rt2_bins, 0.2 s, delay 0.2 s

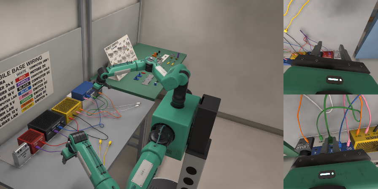R 721 -209 127, 29 0 -96, -1 100 0, 14. L 470 451 175, 38 -14 -91, 34 94 0, 60. Base. Camera -148 1190 1178, 28 -80 -53, -92 -39 9

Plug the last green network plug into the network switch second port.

0 129 128 128 128 128 128 254 128 128 128 128 128 128 116 128 128 128
